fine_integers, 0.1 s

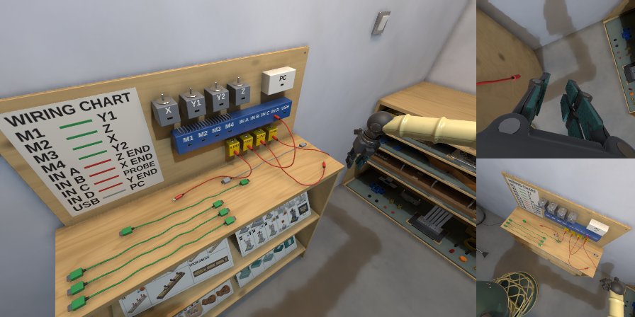R 602 -755 751, 14 -8 -99, -64 -77 -2, 32. Camera 278 96 1387, 64 -42 -64, -55 -84 1
60164,-75499,75145,29152,-10560,2481,3177

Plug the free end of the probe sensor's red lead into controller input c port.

61000,-75869,74696,28797,-12044,1500,3178
